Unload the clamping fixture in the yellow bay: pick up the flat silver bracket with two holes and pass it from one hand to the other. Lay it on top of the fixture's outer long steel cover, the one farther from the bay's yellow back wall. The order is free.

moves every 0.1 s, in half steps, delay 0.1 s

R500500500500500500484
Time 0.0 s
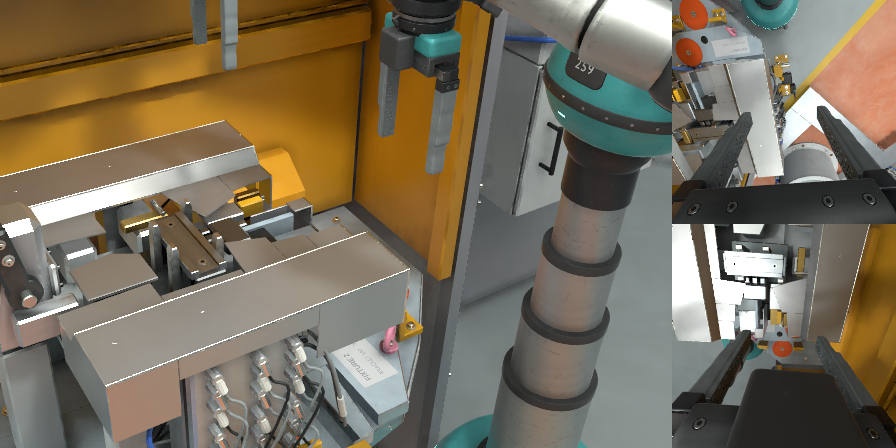C535 R466628526500600500448500585080e527590507 L527626461501600500552500415080e582581425

R498510491500492500500
R493522478500478500500
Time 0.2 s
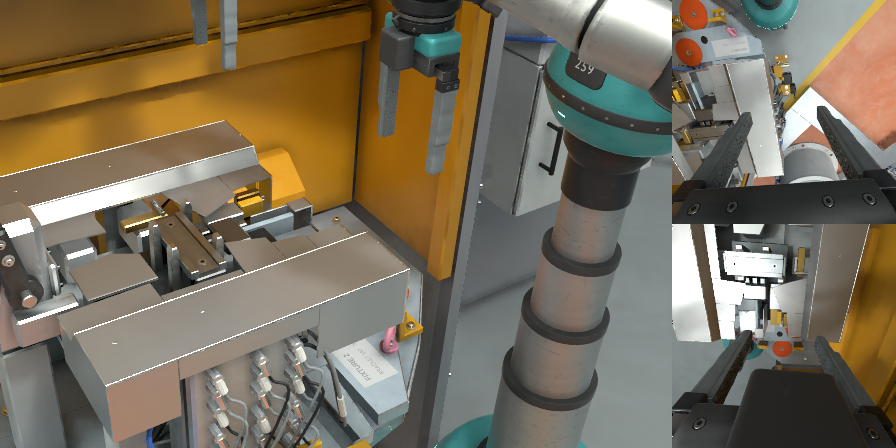C535 R466629525500600500446500584068e527590506 L527626461501600500552499415080e582581425

R487538462500462500500
R483552453500450500500
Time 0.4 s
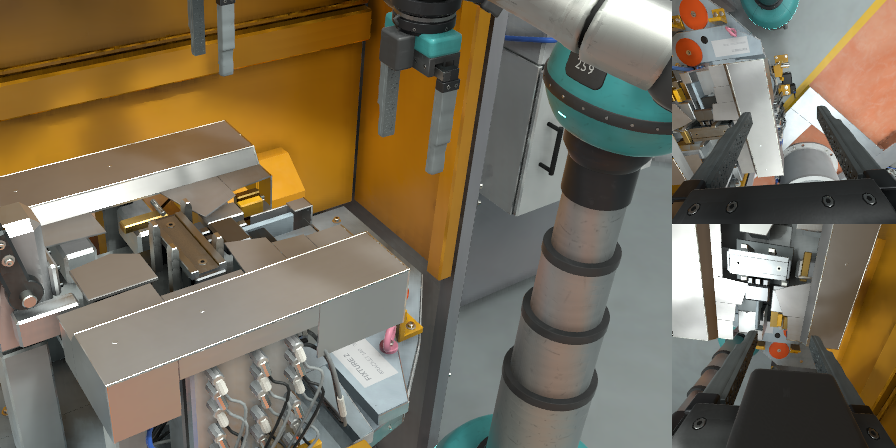C535 R465633521500600500435500576064e528592506 L527626461501600500552500415080e582581425

R482558448500444500500
R483558450500442500500
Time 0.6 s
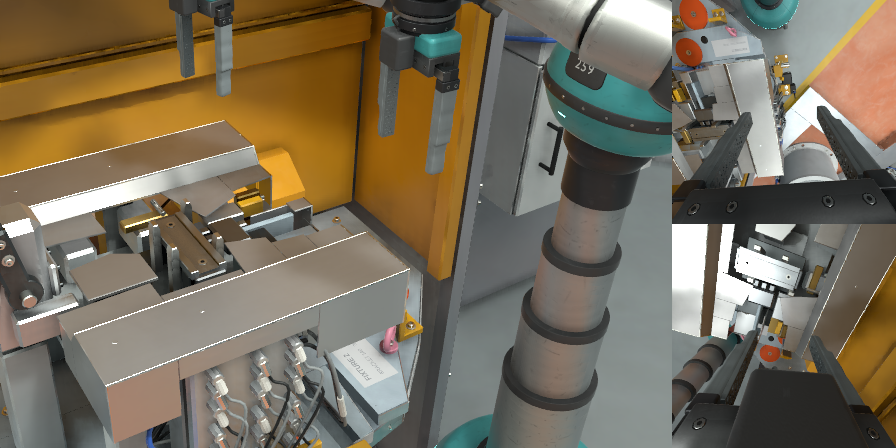C535 R463639516500600500421500561064e528595506 L527626461501600500552500415080e582581425

R484556454500440500500
R485554458498440501500
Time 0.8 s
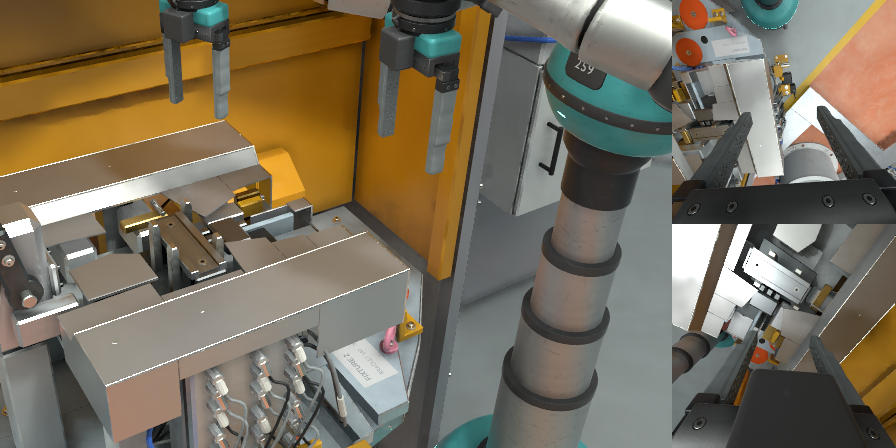C535 R461645510501600500409501542064e527597506 L527626461501600500552500415080e582581425

R486554463498442501500
R488552466500442500500
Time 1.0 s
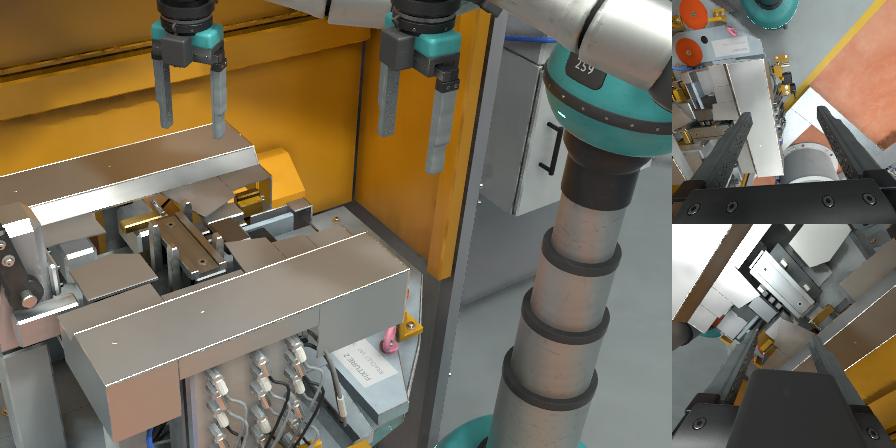C535 R460651506500600500402500521064e526600507 L527626461501600500552500415080e582581425

R489550470500442500500
R490548475498442501500
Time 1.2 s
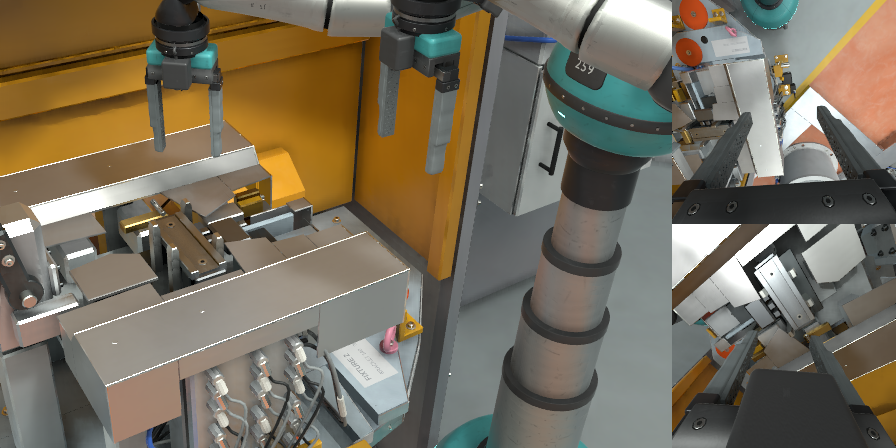C535 R459656503501600500400501500064e525602508 L527626461501600500552500415080e582581425

R491548479498442501500
R493546482501440502500
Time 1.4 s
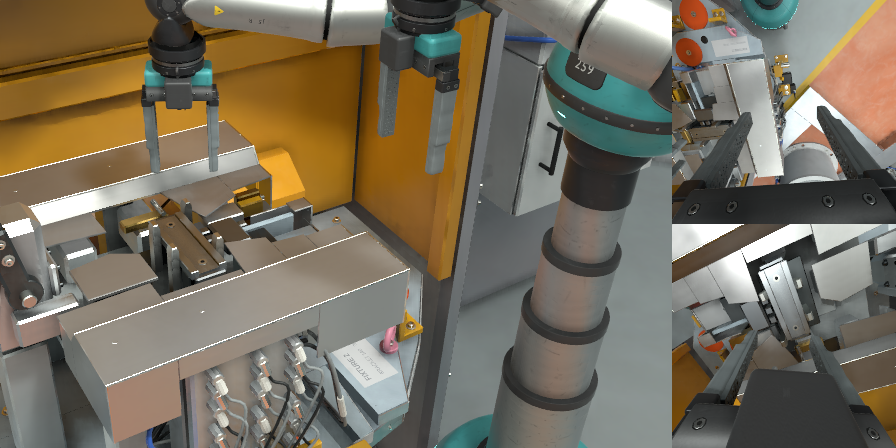C535 R458661501501600500402501478064e524604509 L527626461501600500552500415080e582581425

R496542485501446502500
R497534490498454501500
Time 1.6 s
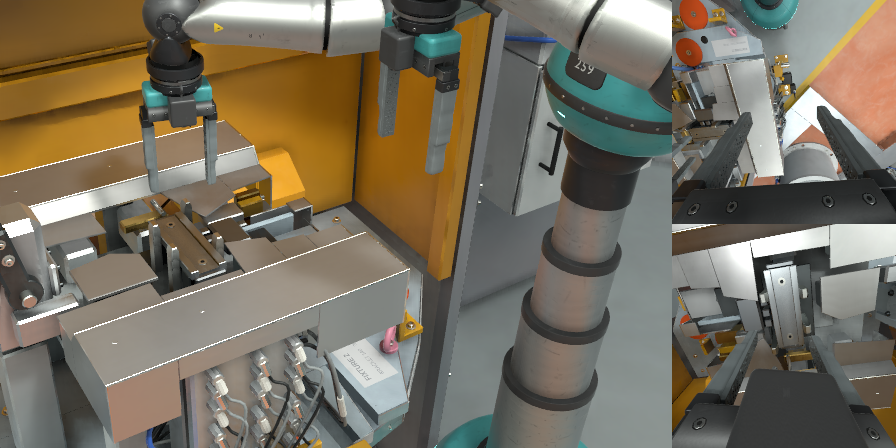C535 R457666499500600501409500458064e524607510 L527626461501600500552500415080e582581425

R498532494498468501500
R498532497500484500500
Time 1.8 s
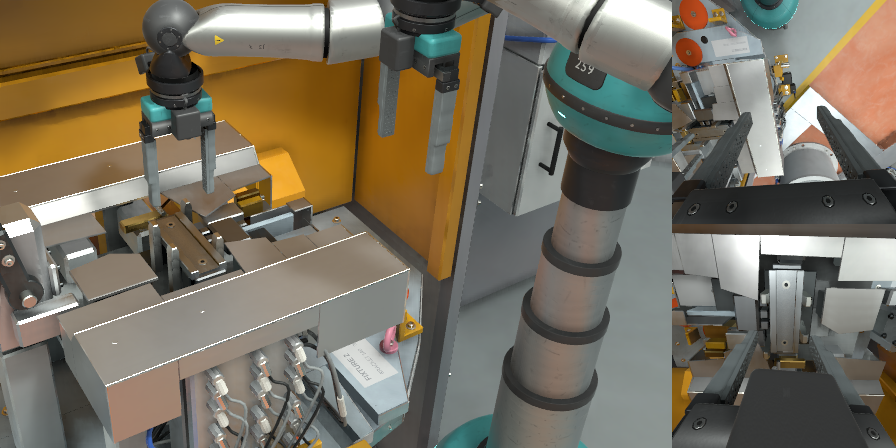C535 R457670498500600500415500447064e524608510 L527626461501600500552500415080e582581425

R499526498
R499512498
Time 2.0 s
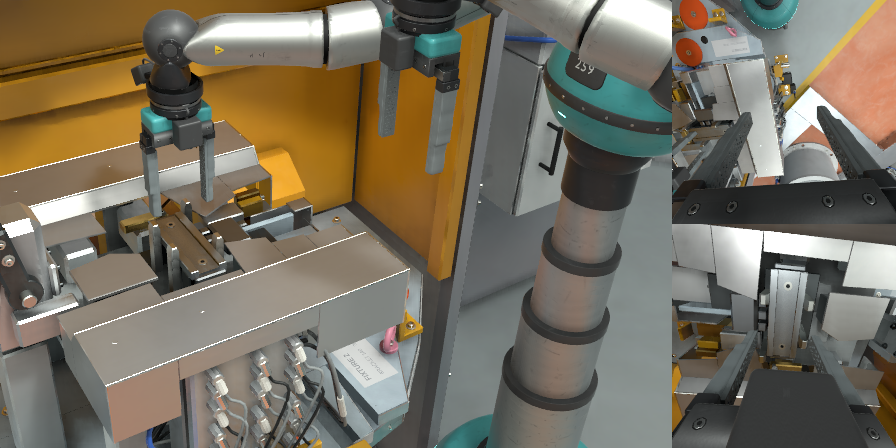C535 R457673498500600500417500445064e523610511 L527626461501600500552500415080e582581425

hold
hold
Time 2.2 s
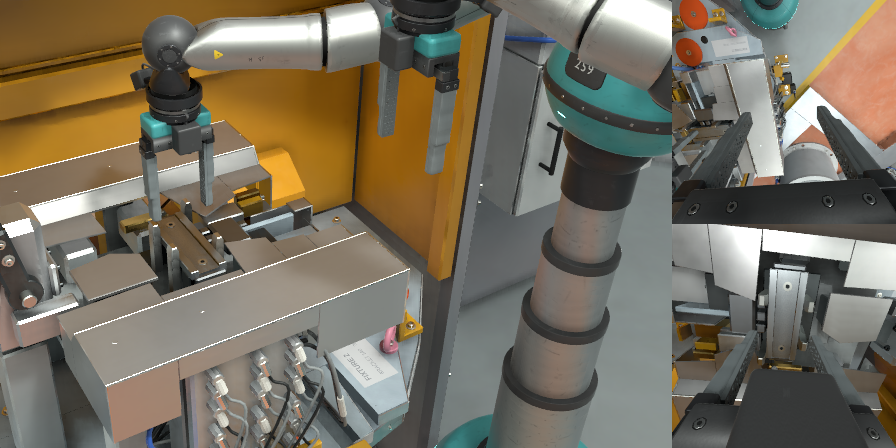C535 R457673498500600500417500445064e523610511 L527626461501600500552500415080e582581425

R500522500
R502544499
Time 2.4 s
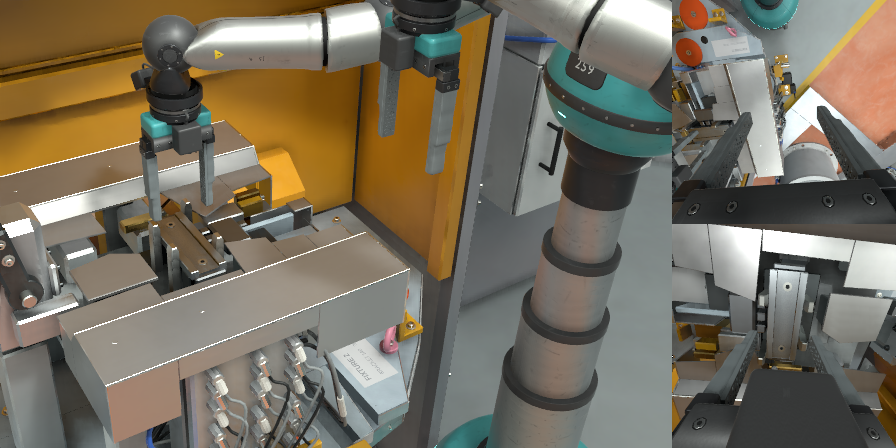C535 R457674498500600500417500445064e523610511 L527626461501600500552500415080e582581425

R502554499
R500548500
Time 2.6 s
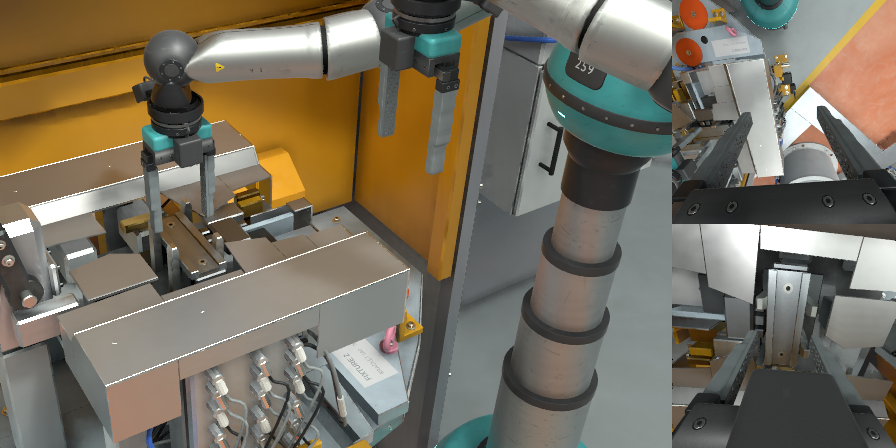C535 R457680498500600500416500445064e522613513 L527626461501600500552500415080e582581425

R500536500
R500522500
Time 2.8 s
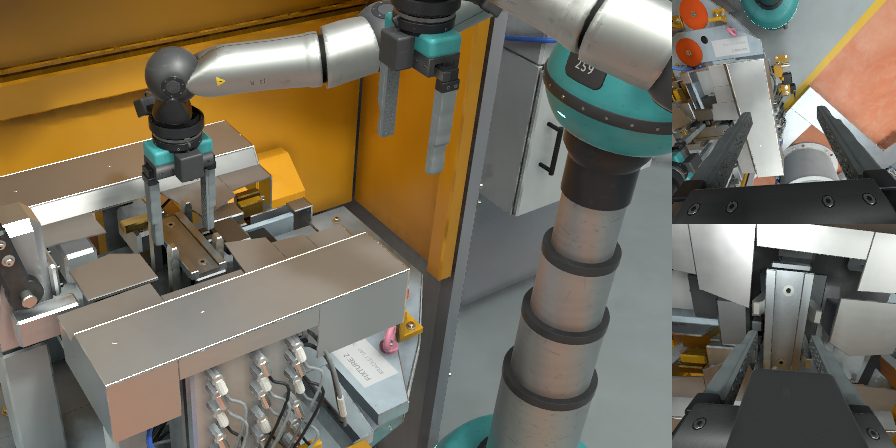C535 R457685498500600500416500445064e522615514 L527626461501600500552500415080e582581425

R499510498
R500504500
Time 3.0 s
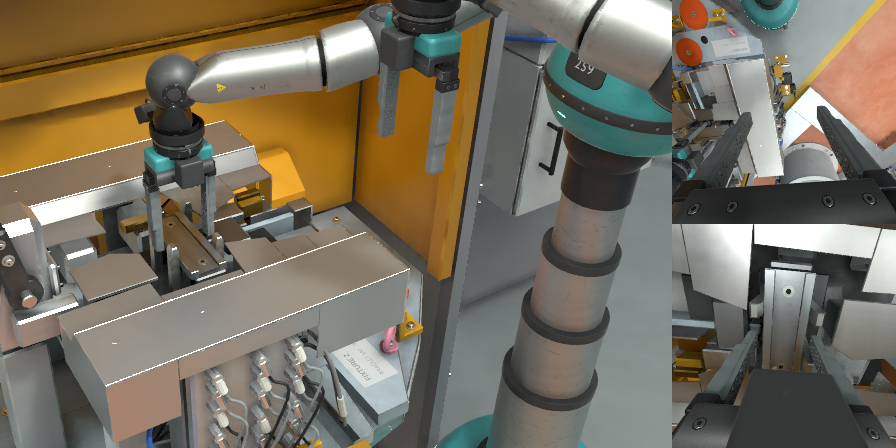C535 R457686498500600500416500445064e522616515 L527626461501600500552500415080e582581425

hold
hold
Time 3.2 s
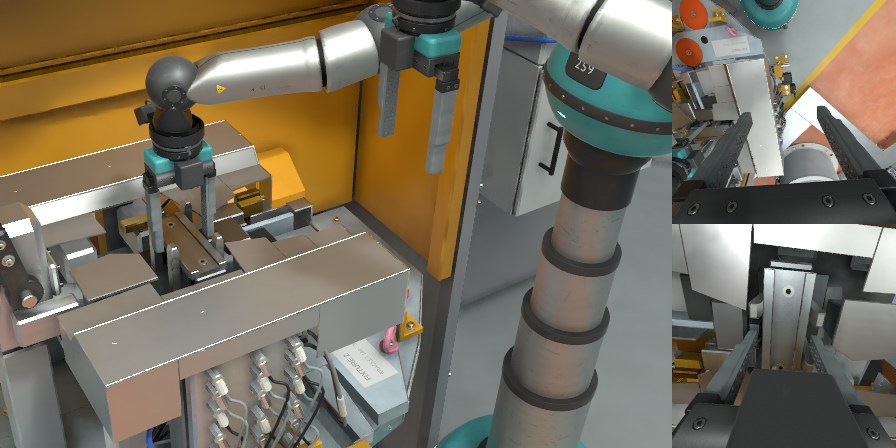C535 R457686498500600500416500445064e522616515 L527626461501600500552500415080e582581425

R500500500500500500460 L500500500500500500489
R500500500500500500460
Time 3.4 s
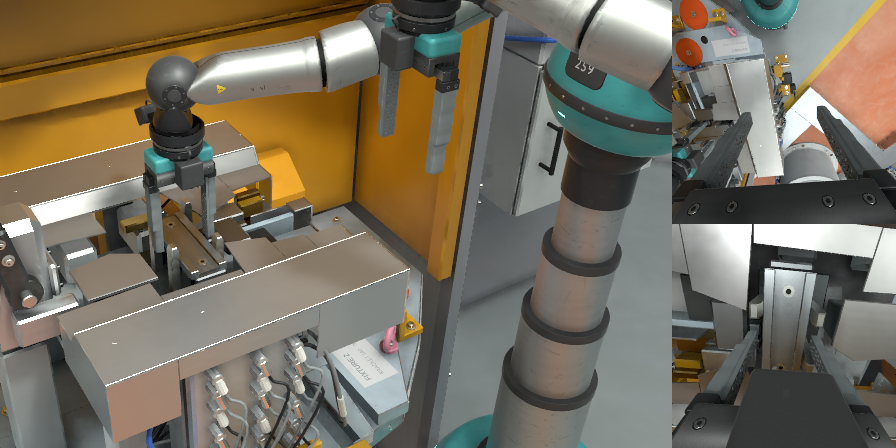C535 R457686498500600500416500445059e522616515 L527626461501600500552500415075e582581425

R500500500498500501460
R500500500500500500460
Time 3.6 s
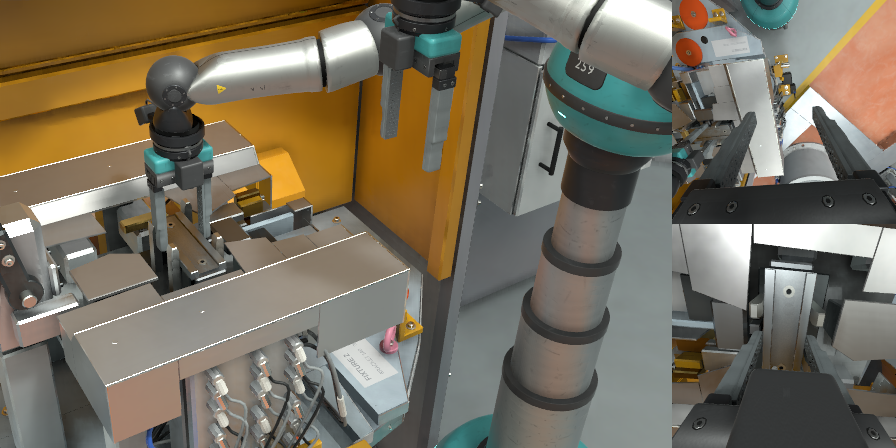C535 R457686498500600500416500445052e522616514 L527626461501600500552500415069e582581425

R500498500500500500490
R500484500500500500490 L494502499502496499500
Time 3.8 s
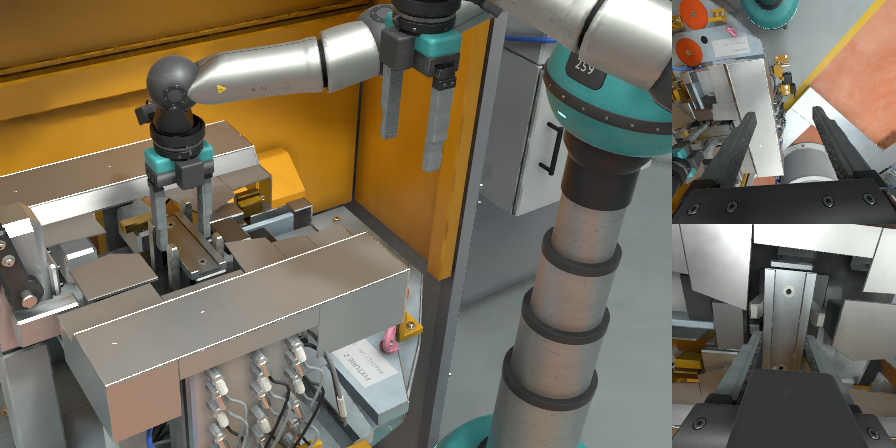C535 R457686498500600500416500445052e522616514 L527626461501600500552500415069e582581425

R500468500500500500490 L490506497504490499500
R499448498 L477512493509480498500
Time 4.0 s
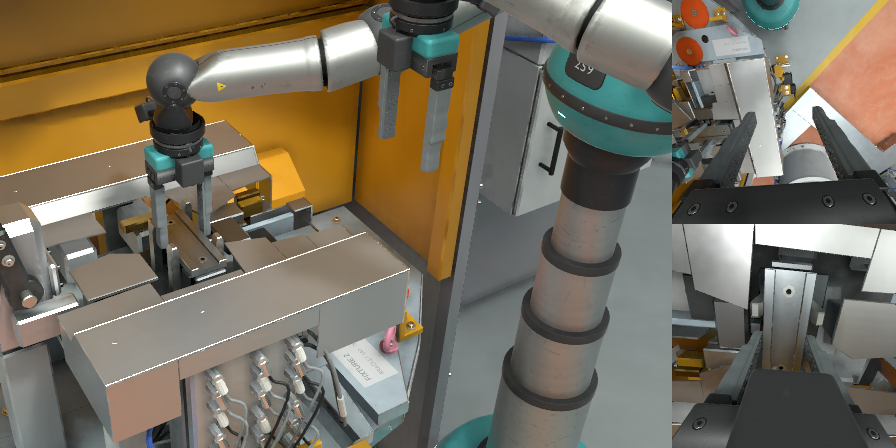C535 R457683498500600500416500445052e523614513 L526627460501600501555500416069e582581425

R499436498 L459518487512470498500
R500430497497500500500 L442524482515458496500
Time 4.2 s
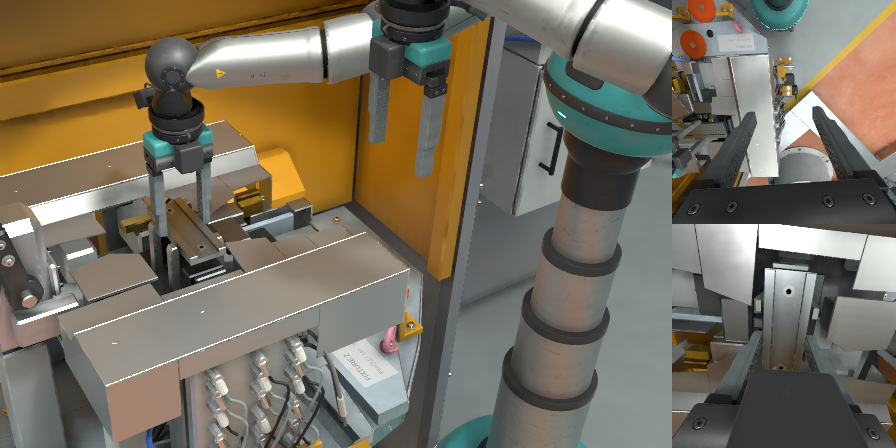C535 R457676498500600500416500445052e523611511 L522628459501600506564503423069e580583426

R503430498496502498500 L434530478519448495500
R505442493493502495500 L430528477520444497500
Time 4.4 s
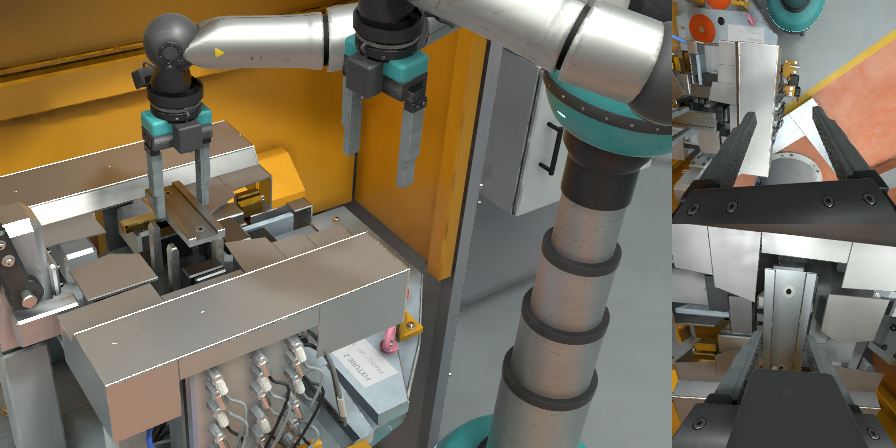C535 R457669497500600498416499446052e524608510 L515631457502599513577507437069e576585429

R507456489492500493500 L433526477520444497500
R509470483492500493500 L434524478520444497500
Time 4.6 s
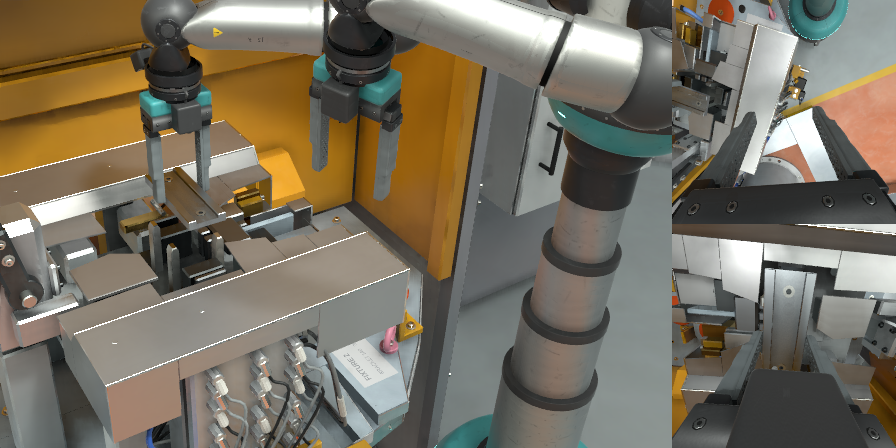C535 R458664496503600495416500446052e523605510 L507634454500598521589510455069e573588431

R510478474492500493500 L437524479520444497500
R515486465491500495500 L443522479520444497500
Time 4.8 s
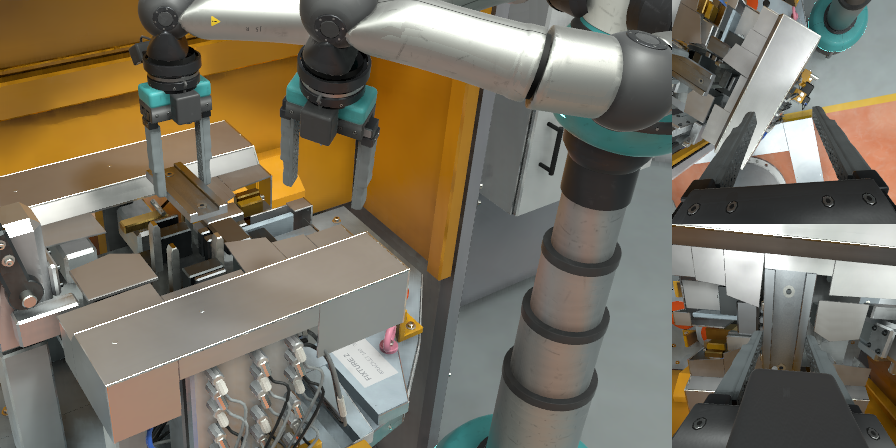C535 R459662494505600493416500446052e523603511 L501637452497596528596511475069e569590435

R520490458491502495500 L446520484520444497500
R526492446491502495500 L452520487520444497500
